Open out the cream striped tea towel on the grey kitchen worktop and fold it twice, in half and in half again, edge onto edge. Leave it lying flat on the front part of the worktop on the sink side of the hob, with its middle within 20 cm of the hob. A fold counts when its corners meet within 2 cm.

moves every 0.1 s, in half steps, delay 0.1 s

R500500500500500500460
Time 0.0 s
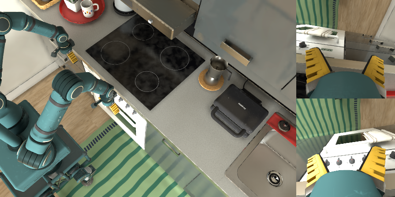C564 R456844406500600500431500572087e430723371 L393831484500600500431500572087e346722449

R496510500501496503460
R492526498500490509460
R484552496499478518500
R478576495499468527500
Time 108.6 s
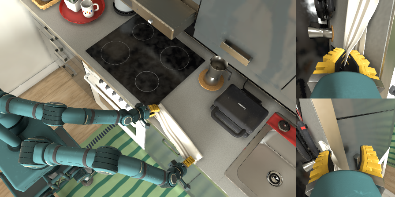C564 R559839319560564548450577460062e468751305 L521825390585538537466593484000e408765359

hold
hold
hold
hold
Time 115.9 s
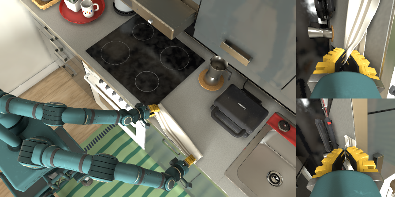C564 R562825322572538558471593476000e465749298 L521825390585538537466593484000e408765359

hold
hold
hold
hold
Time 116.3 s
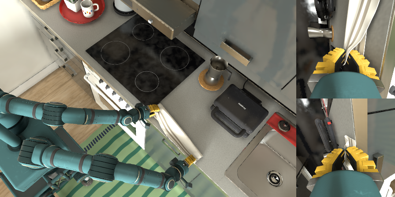C564 R562825322572538558471593476000e465749298 L521825390585538537466593484000e408765359

hold
hold
hold
hold
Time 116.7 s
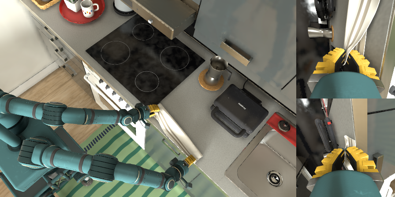C564 R562825322572538558471593476000e465749298 L521825390585538537466593484000e408765359

hold
hold
hold
hold
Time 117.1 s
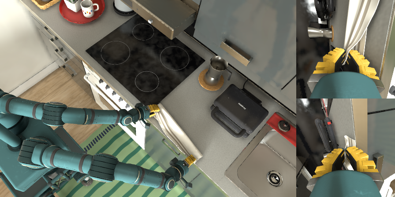C564 R562825322572538558471593476000e465749298 L521825390585538537466593484000e408765359

hold
hold
hold
hold
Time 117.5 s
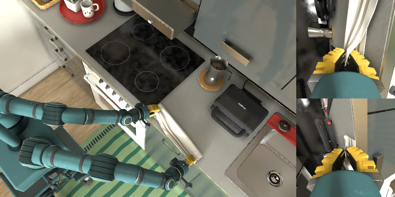C564 R562825322572538558471593476000e465749298 L521825390585538537466593484000e408765359

hold
hold
hold
hold
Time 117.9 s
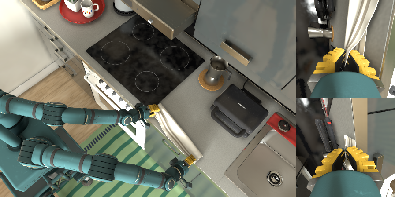C564 R562825322572538558471593476000e465749298 L521825390585538537466593484000e408765359

hold
hold
hold
hold
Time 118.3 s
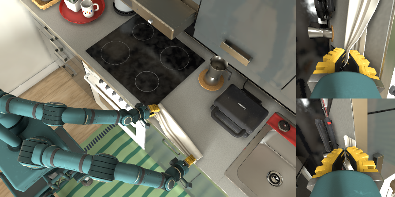C564 R562825322572538558471593476000e465749298 L521825390585538537466593484000e408765359

hold
hold
hold
hold
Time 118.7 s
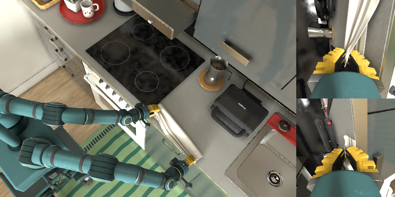C564 R562825322572538558471593476000e465749298 L521825390585538537466593484000e408765359

hold
hold
hold
hold
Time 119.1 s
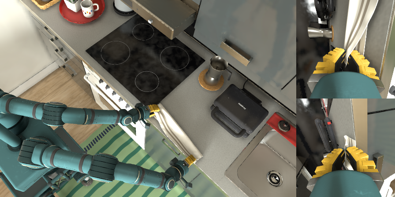C564 R562825322572538558471593476000e465749298 L521825390585538537466593484000e408765359

hold
hold
hold
hold
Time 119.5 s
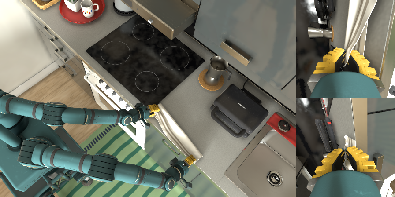C564 R562825322572538558471593476000e465749298 L521825390585538537466593484000e408765359

hold
hold
hold
hold
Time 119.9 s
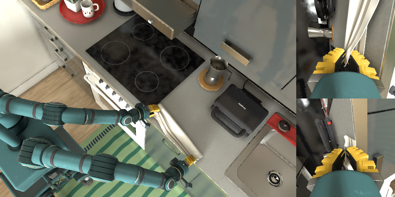C564 R562825322572538558471593476000e465749298 L521825390585538537466593484000e408765359

hold
hold
hold
hold
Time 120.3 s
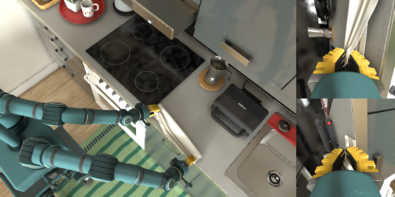C564 R562825322572538558471593476001e465749298 L521825390585538537466593484000e408765359

hold
hold
hold
hold
